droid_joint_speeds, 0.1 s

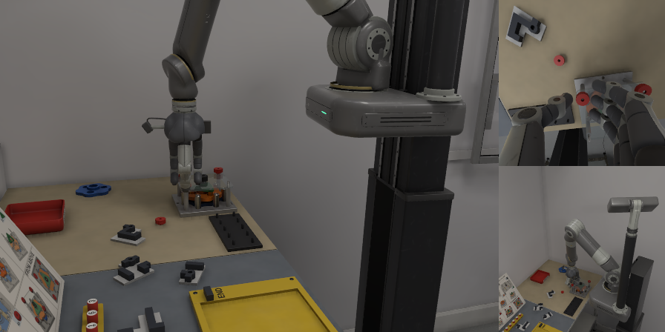R joints -19 40 -33 127 44 31 29, 464 -82 96, 0 0 -100, -6 -100 0, 32, tips 0 -28 176, 30 26 178, 0 27 178, -30 26 178. Torso joints 873. Base. Camera 500 1082 467, -16 -95 -28, -99 16 2

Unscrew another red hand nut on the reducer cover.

[-0.46, 0.24, -0.50, -0.01, 0.44, 0.33, 1.67, 0.79, 0.000, 0.000, 0.000, 0.000, 0.000, 0.000, 0.000, 0.000, 0.000, 0.000, 0.000, 0.000, 0.000, 0.000, 0.000, 0.00]
